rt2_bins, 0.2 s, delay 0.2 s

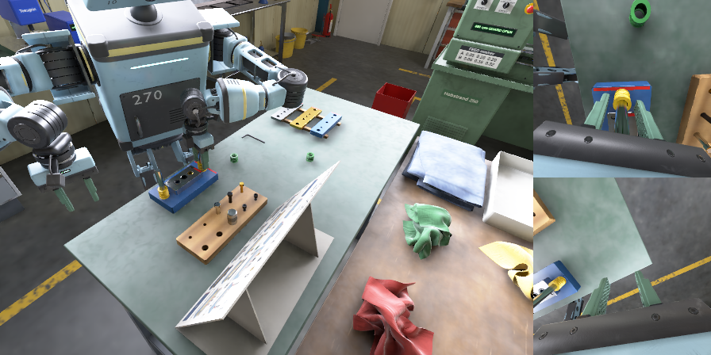R 395 -318 150, 1 0 -100, 8 -100 0, 43. L 305 24 63, 0 0 -100, 100 8 0, 43. Base. Camera 1017 -244 660, -59 45 -67, 57 82 4

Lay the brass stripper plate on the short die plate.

0 128 128 128 128 128 128 154 128 128 136 128 128 128 156 128 128 128
